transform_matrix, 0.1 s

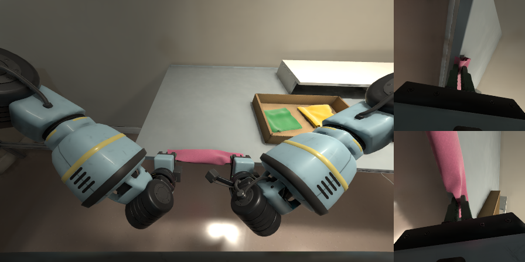R 452 -126 13, 82 -5 -57, 57 -4 82, 8. L 462 82 13, 82 -6 -57, 56 -4 83, 9. Base. Head 0 49. Camera 214 0 438, 66 0 -75, 0 -100 0
right matrix: 0.067 0.566 0.822 0.452 0.998 -0.040 -0.055 -0.126 0.002 0.824 -0.567 0.013; gripper: 0.008
left matrix: 0.065 0.564 0.823 0.462 0.998 -0.035 -0.055 0.082 -0.002 0.825 -0.565 0.013; gripper: 0.009
base: 0.000 0.000 0.000
head: -0.001 0.850

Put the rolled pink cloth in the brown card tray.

right matrix: 0.067 0.575 0.816 0.450 0.998 -0.039 -0.054 -0.126 0.001 0.817 -0.576 0.011; gripper: 0.005
left matrix: 0.065 0.578 0.813 0.461 0.998 -0.035 -0.055 0.082 -0.003 0.815 -0.579 0.013
